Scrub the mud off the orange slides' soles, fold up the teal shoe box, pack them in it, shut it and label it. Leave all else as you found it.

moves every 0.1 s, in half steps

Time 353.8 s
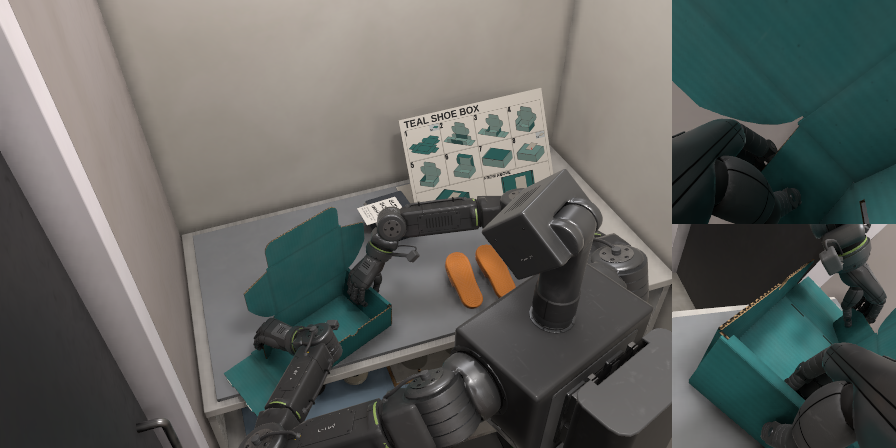C541 R499783504504600504421505439016t514529604i517557605m503558605r489557602l477554591e586730513 L439783477462588527573547451000t513463602i519450604m504455605r490457601l477453592e453741381

R586498502499516499500 L570500531500516503500t499479489i498512495m501517487r500502499
R583498502499516499500 L568500530500516503500
R576500500499514499500t504531483r501496499 L564500528500514500500
R568502500499512499500 L558500525500512500500
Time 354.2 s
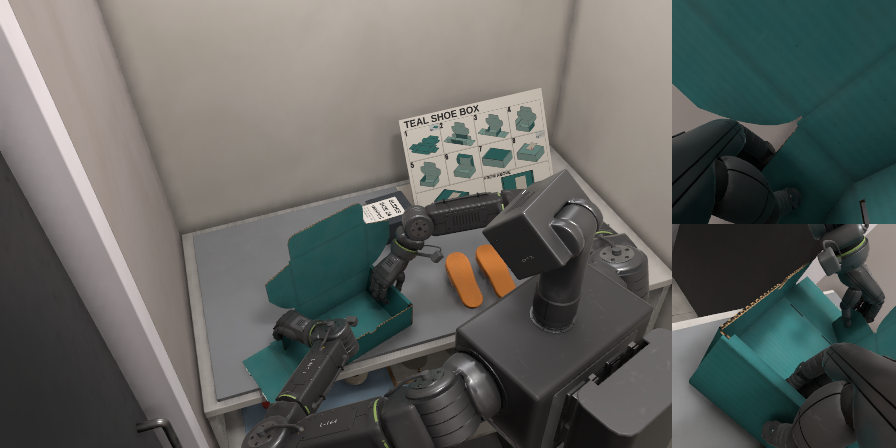C541 R512783504504600503416505446015t514530603i517557605m503558605r490557602l477554591e601729516 L450783483464588530569547444000t513463602i517450604m503456604r489457601l477453592e454743386

R555500501499510499500 L547500519500510500500i500513494r500501500
R542500502500508500500 L535500514501508501500
R527498500 L522500509501506501500
R517498498500504497500 L514498506
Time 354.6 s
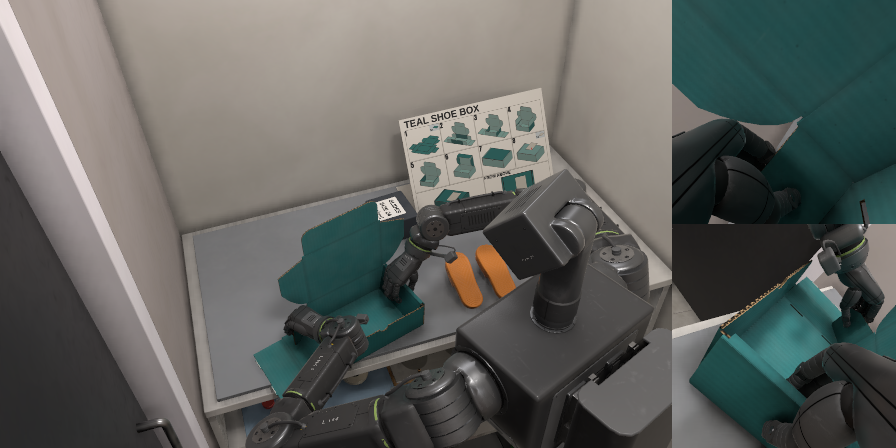C541 R518783505504600503414504449014t514531603i517557605m503557605r490557601l477554591e609729517 L456783485465588532566547441000t513463602i517451603m503456604r489457602l477453592e455745388

R510498499 L508498503r501500500
hold
hold
Lr500502499
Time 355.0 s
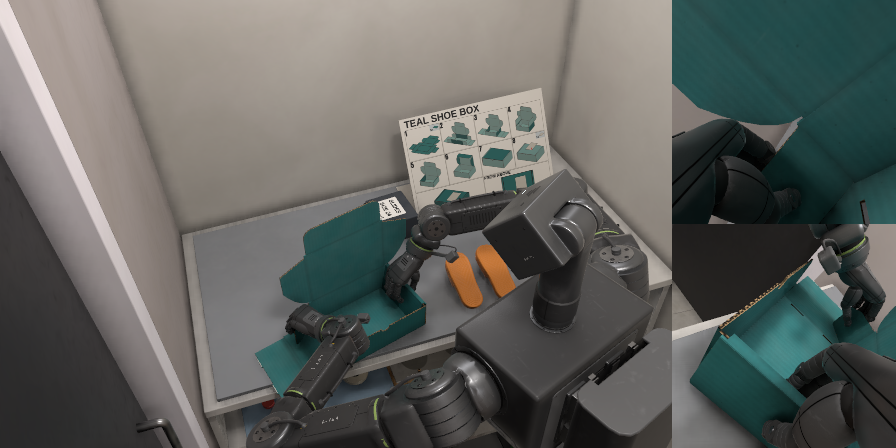C541 R519783505505600502414505450014t514531603i517557605m503557605r490556601l477554591e610728517 L457783486465588532566547441000t513463602i517451603m503456604r490456602l477453592e455745389

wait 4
R499500499 L500500497
hold
hold
hold
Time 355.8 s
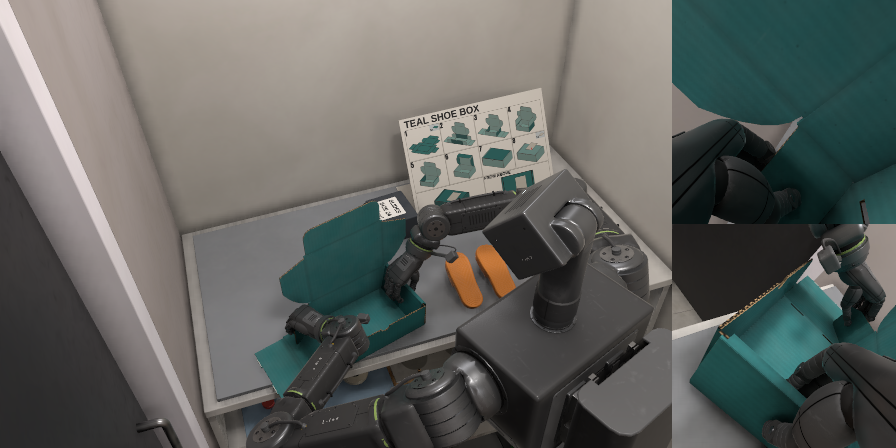C541 R519783505505600502414505450013t514531603i517556605m503557604r490556601l477554591e609728517 L456783486465588532566547441000t513463602i517451603m503456604r490457602l477453592e455745389

R500500500503500497500
R500500503505500493500
R500500506508500488500
R498500507509500483500
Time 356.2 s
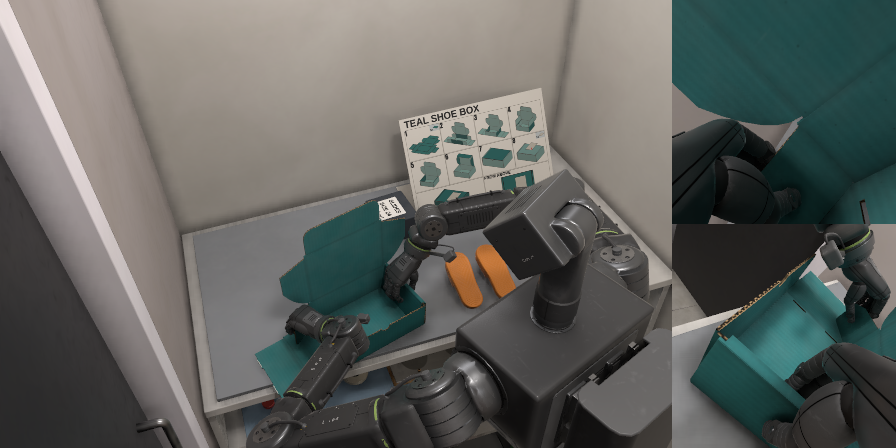C541 R519783505509599505414510450013t514531603i517556605m503557604r490556601l477553591e608728517 L456783485465588532566547441000t513463602i517451603m503456604r490457602l477453592e455745389

R498500507511500482500
R500502506511502482500
R503502506514502479500
R504504504514502476500
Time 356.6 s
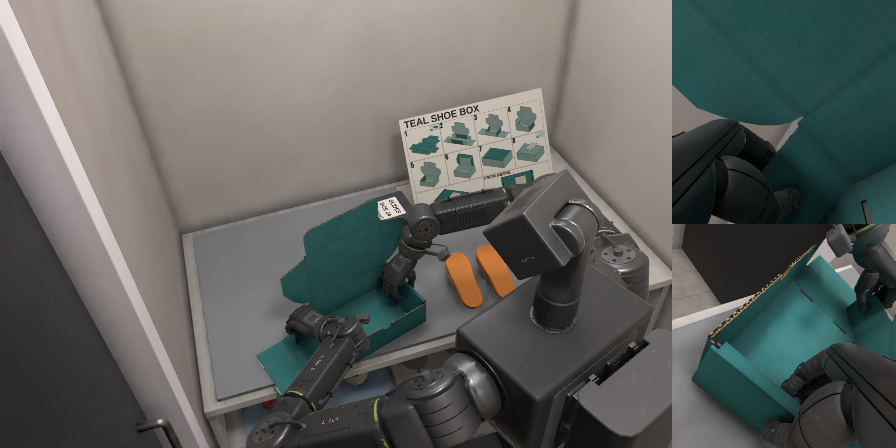C541 R519783507518598511416521451014t513530604i517556604m503557604r490556601l477553591e603726517 L456783485465588532566547441000t513463602i517451603m503456604r490457602l477453592e455745389

R507504505515500475500r499498500
R508506503515500475500
R510506502512502478500
R508506500511502482500
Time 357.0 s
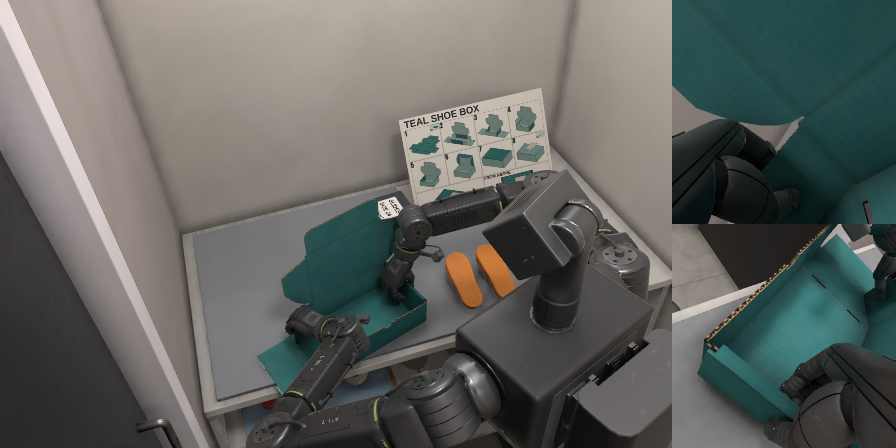C541 R520783507530594518419535453005t513536602i517553604m503554603r489555601l477553591e598723517 L456783485465588532566547441000t513463602i517451603m503456604r490456602l477453592e455745389

Rt505528484i500487496r500498500
Rt505525486i500484495m500491498r501497499
R504502499502500496500
hold
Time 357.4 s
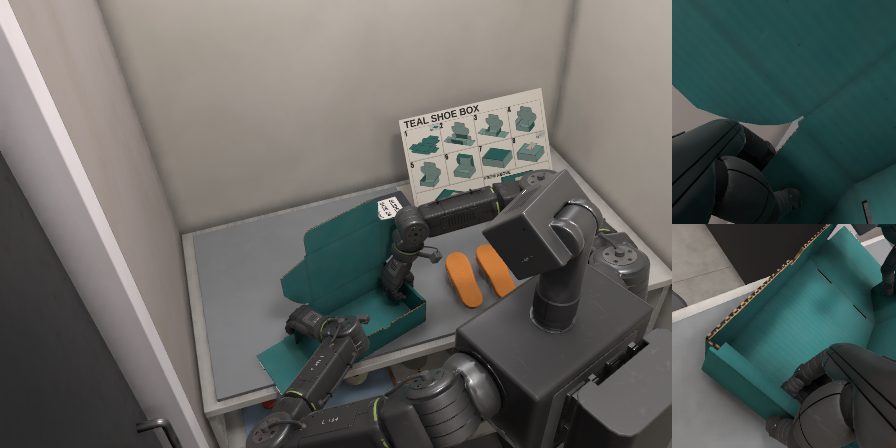C541 R520783507533592520420538454006t513535602i517553604m503555604r490554601l477553591e596722517 L456783485465588532566547441000t513463602i517451603m503456604r490456602l477453592e455745389

hold
hold
R506504500
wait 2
R504506502499500501500
R504506504495498507500
R504508507492496512500
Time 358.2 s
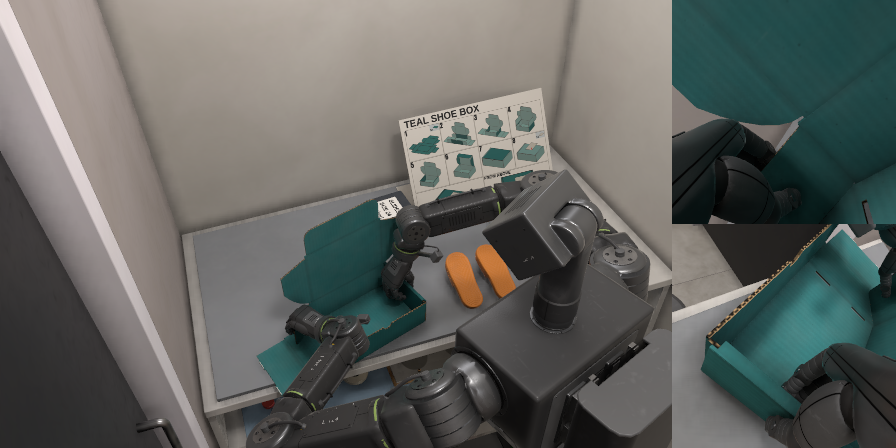C541 R520783507530594518420535452006t514535602i517552604m503554604r490554601l477553591e597723517 L456783485465588532566547441000t513463602i517451603m503456604r490456602l477453592e455745389

R502510509491496517500
R500512508491496517500
R500512508492496512500
R500512506494498508500t504528484i500485494m501492497
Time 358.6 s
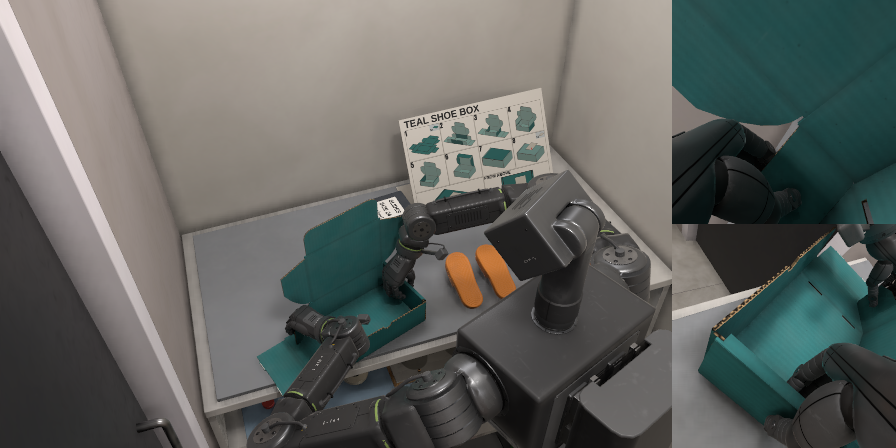C541 R519784508522597514418526448005t514535603i517552604m503552604r490553601l477553591e601725517 L457783485465588532566547441000t513463602i517451603m503456604r490457602l477453592e455745389

hold
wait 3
R500512503
hold
R500516503
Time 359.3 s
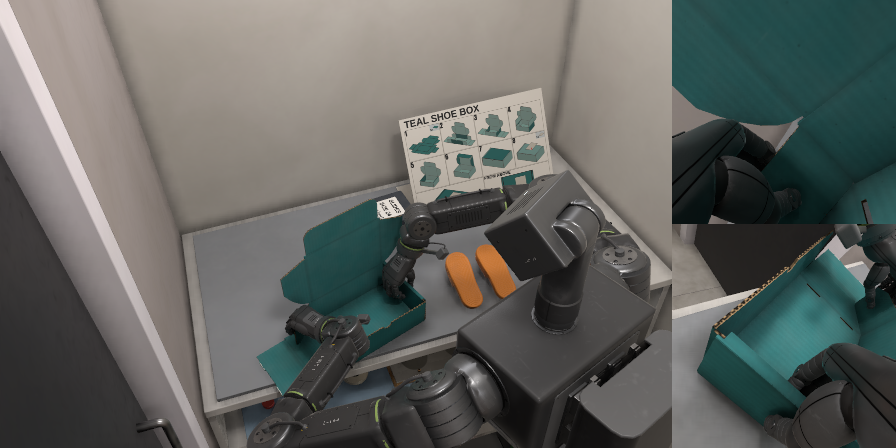C541 R519784508520597513418524448004t515535603i517551604m504552604r490553600l477553591e601726517 L457783485465588532566547441000t513463602i517451603m503456604r490457602l477453592e455745389

Re497500500
R501516504
R501516504
hold
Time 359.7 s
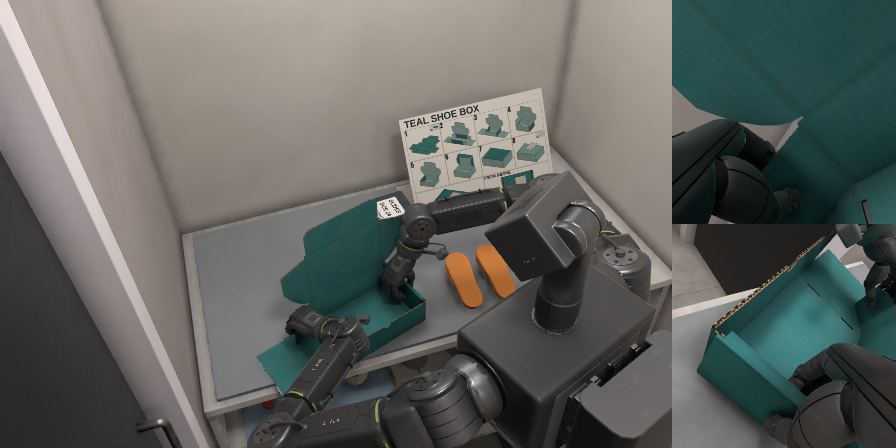C541 R519784508520597513418524448004t515534603i517551603m504551603r490552600l477553591e601725517 L457783485465588532566547441000t513463602i517451603m503456604r490457602l477453592e455745389

hold
Lt498478488i500512495r500501499
Rt501516493i500493498m500497499
Rt499500500i500499500m500499500
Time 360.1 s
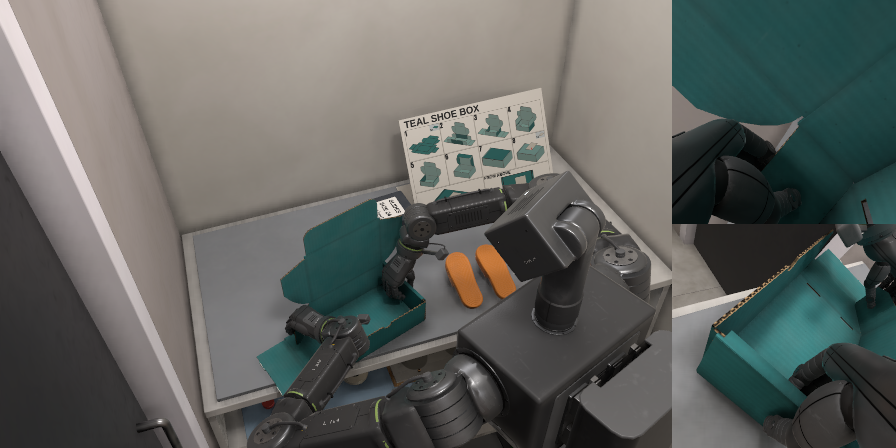C541 R519784508520597513418524448005t515534603i517551604m504551603r490552600l477553591e601725517 L456783485465588532566547441000t513463602i517451603m503456604r490456601l477453592e455745389

Rt500499500i500501500m500501500r500501500l500501500
Rt500499500i500501500m500502500r500502500l500502500 Lr500503499
Rt500499499i500502500m500503500r500503500l500503500
Rt500498499i500503500m500503500r500504500l500503500
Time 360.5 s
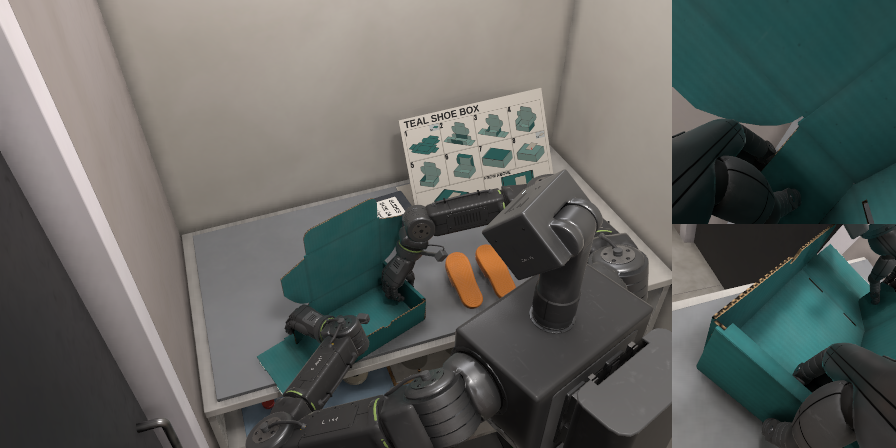C541 R519786509521597513418524448010t514531603i517554604m504554603r490555600l477556591e601726517 L456783486465588532566547441000t513463602i517451603m503455604r489457601l477453592e455745389

Rt499487501i500511501m500509501r500510501l500509500 Li500511495r500501500
Rt499486502i500514501m499510502l500509501
Rt499488501i500509501 Lr501500500
Ri501502501m499502501r500501501
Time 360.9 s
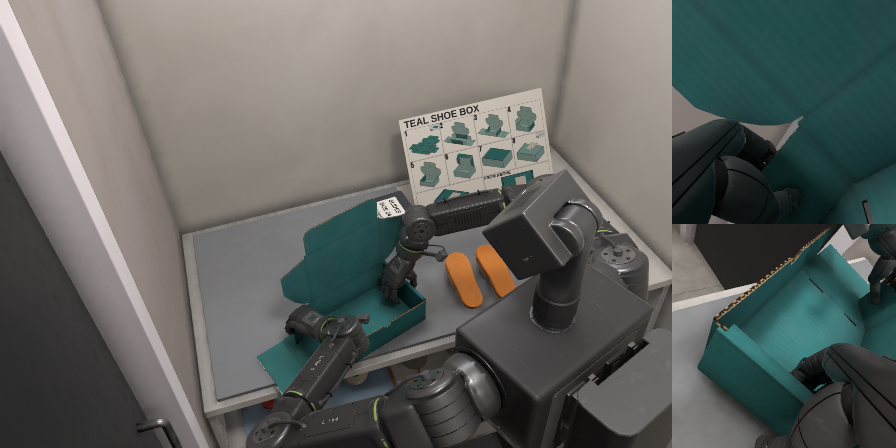C541 R519786509521597513418524448035t513518604i517566605m504564605r490564601l477565592e601726517 L456783486465588532566547441000t513463602i518451603m503455604r489456602l477453592e455745389

Rt499497500i501497500
Lr500502499
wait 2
R501498499
R501494499
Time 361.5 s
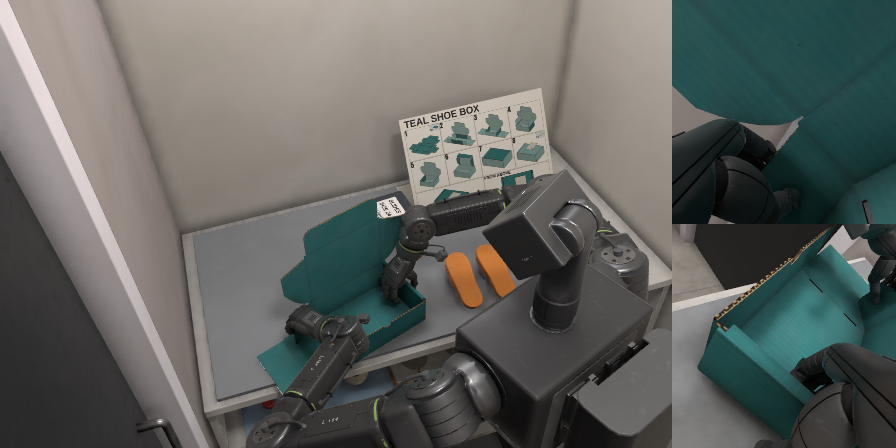C541 R519786509521597513418524448035t513516604i518563605m503563605r490563602l477565592e601726517 L456783485465588532566547441000t513463602i518451603m503455604r489456602l477453592e455745389

R501488499
R501482499
R503478497
R503480497
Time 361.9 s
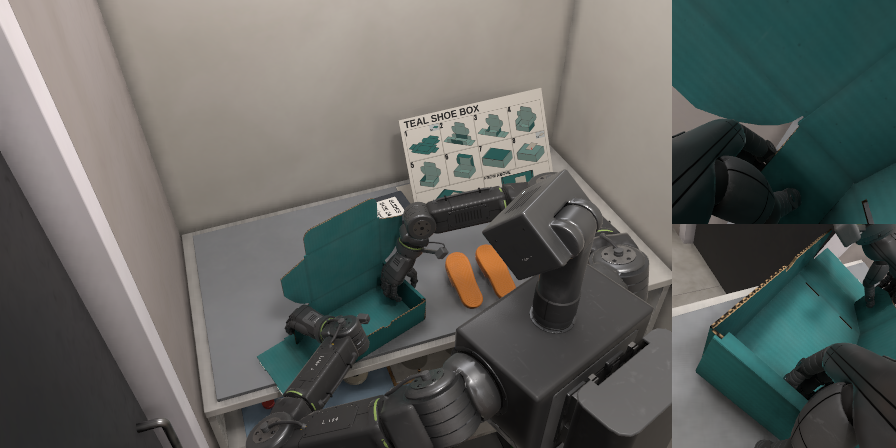C541 R519783509520597513418524448035t513516604i518563605m503563605r490563602l477565592e601725517 L456783485465588532566547441000t513463602i518451603m503455604r489456602l477453592e455745389

R503486497
R501492499
hold
hold
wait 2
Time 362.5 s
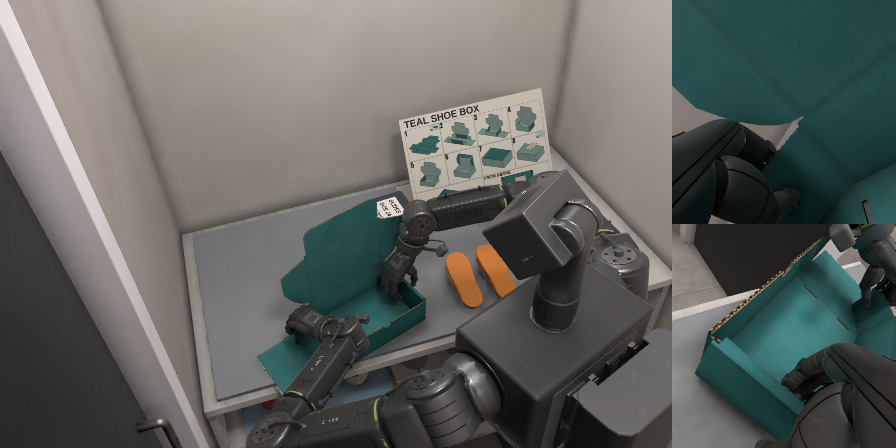C541 R519782509521597513418524448035t513516604i518563605m503563605r490563602l477565592e602724518 L456783485465588532566547441000t513463602i518451603m503455604r489456602l477453592e455745389

R501500499499500501500t500505500i500496500m500495500r500495500l500497500
R501500501498498504500
R500500503497498506500i500496500m500495500r500495500l500497500
R500502506495498507500t500504500i500496500m500495500r500495500l500497500
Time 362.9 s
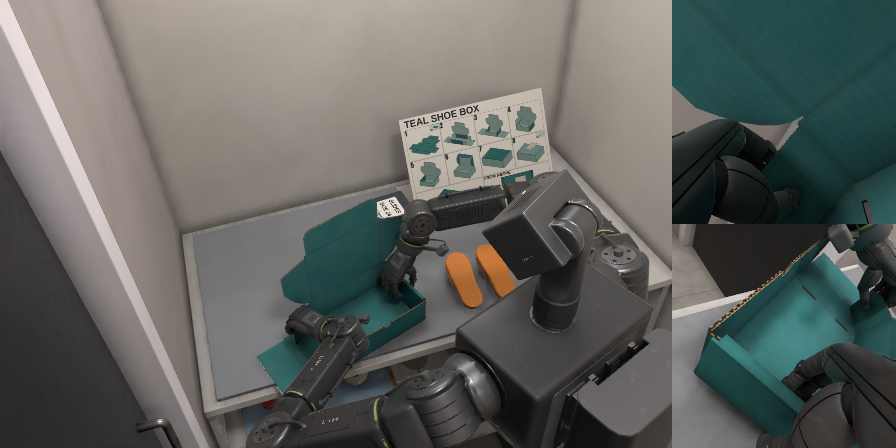C541 R519782509518598512418522447026t513520604i518559605m503558605r490558602l477562592e602725518 L456783485465588532566547441000t513463602i518451603m503455604r489456602l477453592e455745389

R498502504495498507500i500496500m500495500r500495500l500496500
R500502503495498507500t500504500i500496500m500495500r500495500l500496500
R500504503495498507500t500504500i500496500m500495500r500495500l500496500
R501508501t500504500i500496500m500495500r500495500l500495500
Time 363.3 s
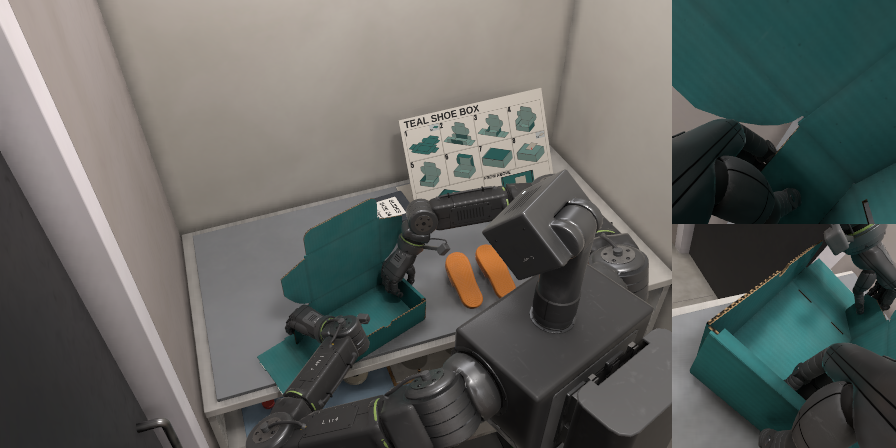C541 R518783510515598509418517446016t513525604i518554605m503552606r490552602l477557592e603726517 L456783485465588532566547441000t513463602i518451603m503455604r489456602l477453592e455745389

R503510500497500506500t500504500i500496500m500501500r500495500l500495500
R501512499t500504500i500496500r500501500l500494500
R501510499498500504500t500504500i500496500l500494500
R501510499t500504500i500501500l500494500
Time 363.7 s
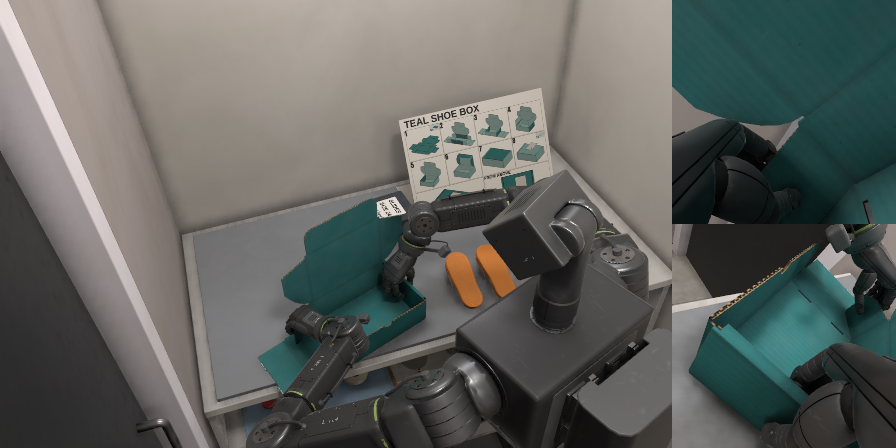C541 R518785510512599508418515445010t513529604i518550606m503554605r490552602l477550592e604728517 L456783485465588532566547441000t513463602i518451603m503455604r489456602l477453592e455745389

Rt500504500l500494500
Rt500505498i499496499m500498499r500499499l500499500
Rt502519492i499488496m500494498r500497499l500500499
Rt504530484i499482493m501491496r500496499
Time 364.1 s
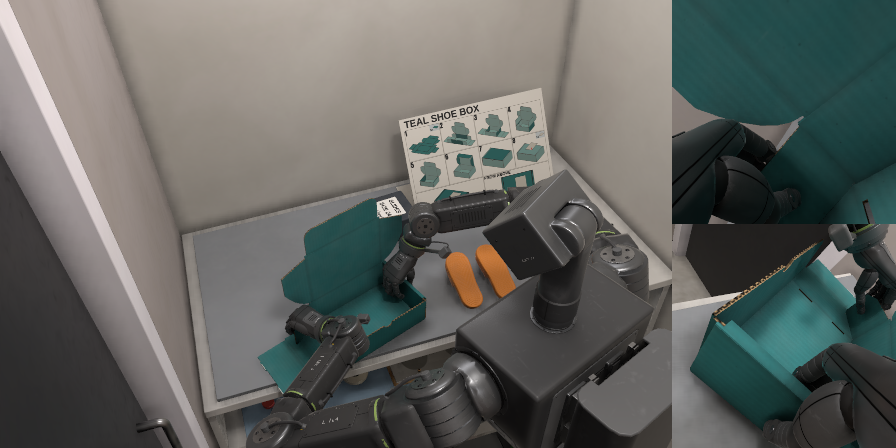C541 R518785510512599508418514445005t513532604i518549605m503550604r490550602l477548592e604728517 L456783485465588532566547441000t513463602i518451603m503455604r489456602l477453592e455745389

Rt505532482i499482492m501492497l500498499
Ri499481492r500496499l500497499
Rt504531482m500493497 L500498494499500499500t499489495i500506498m501509495r500501499
L498496486496500496500t499500500i500501500m500501500r500500501
